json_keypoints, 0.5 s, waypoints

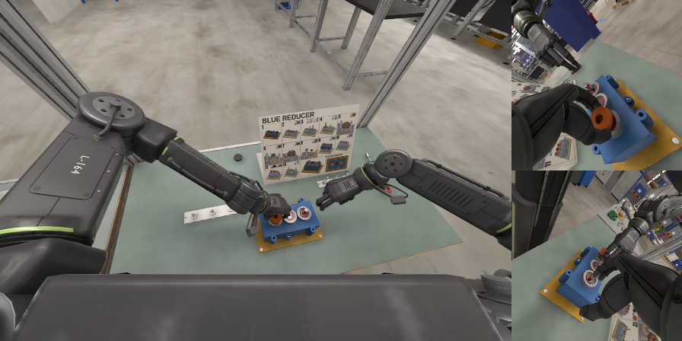R 337 -241 1042, 0 0 -100, -20 98 0, 55, tips 12 6 104, 20 73 105, 5 74 105, -8 34 56, -18 33 50. L 313 -66 999, 1 1 -100, -21 98 1, 38, tips 13 -14 105, 20 -65 105, 5 -65 105, -9 -36 47, -18 -35 43. Base. Head 0 56. Camera 125 -2 1550, 56 0 -83, 0 -100 0
{"right": {"points": [337.0, -241.1, 1162.4, 344.7, -278.2, 1042.4, 329.4, -204.3, 1042.3], "thumb": [12.5, 5.5, 104.4], "index": [19.7, 73.4, 105.4], "middle": [5.3, 73.7, 104.9], "ring": [-8.1, 33.9, 55.5], "little": [-18.0, 32.9, 50.3]}, "left": {"points": [312.0, -67.3, 1119.0, 306.8, -37.9, 999.2, 318.8, -94.6, 998.8], "thumb": [13.2, -14.5, 104.5], "index": [19.6, -64.7, 105.1], "middle": [5.0, -65.3, 105.1], "ring": [-8.6, -35.9, 46.9], "little": [-18.2, -34.9, 42.6]}, "base": [0.0, 0.0, 0.000], "head": [0.000, 0.976]}

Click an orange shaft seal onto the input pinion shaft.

{"right": {"points": [336.9, -240.9, 1162.4, 344.7, -278.2, 1042.5, 329.3, -204.1, 1042.3], "thumb": [12.5, 5.3, 104.3], "index": [19.7, 73.6, 105.4], "middle": [5.3, 73.8, 104.9], "ring": [-8.1, 34.4, 55.6], "little": [-17.2, 32.8, 49.9]}, "left": {"points": [311.8, -67.6, 1103.9, 308.1, -45.5, 984.1, 317.0, -87.5, 983.8], "thumb": [13.3, -26.0, 103.0], "index": [18.6, -58.6, 104.6], "middle": [5.1, -59.7, 104.0], "ring": [-8.9, -35.2, 47.5], "little": [-17.7, -34.1, 43.4]}, "base": [0.0, -0.1, 0.000], "head": [-0.002, 0.976]}
